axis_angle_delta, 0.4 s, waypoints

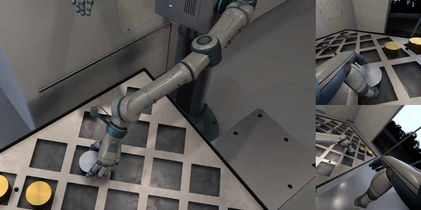R 483 -137 339, 0 0 -100, 100 9 0, 93, tips 15 -10 122, 21 103 119, 4 105 123, -13 105 119, -28 101 98. L 828 62 28, 27 -49 -83, -81 -58 8, 68, tips 11 -4 123, 21 -87 122, 3 -88 123, -14 -83 120, -28 -83 106. Camera 1249 495 1195, -51 -26 -82, -51 86 5

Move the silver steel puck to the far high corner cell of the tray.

right position: -0.3 0.0 0.1; rotation: 0.25 -0.96 -0.15 0.2
left position: -0.1 0.1 1.0; rotation: 0.03 -1.00 0.04 0.4; gripper: 5.3; thumb: 0.8 -3.8 -0.8; index: -0.1 2.2 0.0; middle: 0.1 1.0 -0.1; ring: 0.2 0.5 -0.1; little: 0.0 -0.1 0.0
